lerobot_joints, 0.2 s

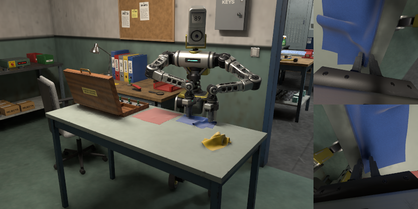R joints 80 6 -108 100 77 -74 25, 324 42 21, 0 0 -100, 96 -28 0, 20. L joints 55 53 -76 114 65 -85 -46, 371 208 23, 0 0 -100, -96 28 0, 19. Torso joints 468. Base. Camera 2089 550 680, -88 -37 -30, -39 92 -1
{"right_j1.pos": 80.4, "right_j2.pos": 5.6, "right_j3.pos": -107.9, "right_j4.pos": 100.2, "right_j5.pos": 76.7, "right_j6.pos": -73.6, "right_j7.pos": 24.6, "right_grip.pos": 18, "left_j1.pos": 54.9, "left_j2.pos": 52.7, "left_j3.pos": -76.0, "left_j4.pos": 114.4, "left_j5.pos": 65.3, "left_j6.pos": -85.2, "left_j7.pos": -46.3, "left_grip.pos": 18, "t1.pos": 467.7, "forward.pos": 0.0, "left.pos": 0.0, "turn_left.pos": 0.0}

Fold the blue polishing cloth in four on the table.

{"right_j1.pos": 80.4, "right_j2.pos": 5.6, "right_j3.pos": -107.8, "right_j4.pos": 100.2, "right_j5.pos": 76.7, "right_j6.pos": -73.6, "right_j7.pos": 24.6, "right_grip.pos": 22, "left_j1.pos": 54.9, "left_j2.pos": 52.7, "left_j3.pos": -76.0, "left_j4.pos": 114.4, "left_j5.pos": 65.3, "left_j6.pos": -85.2, "left_j7.pos": -46.3, "left_grip.pos": 22, "t1.pos": 467.7, "forward.pos": 0.0, "left.pos": 0.0, "turn_left.pos": 0.0}
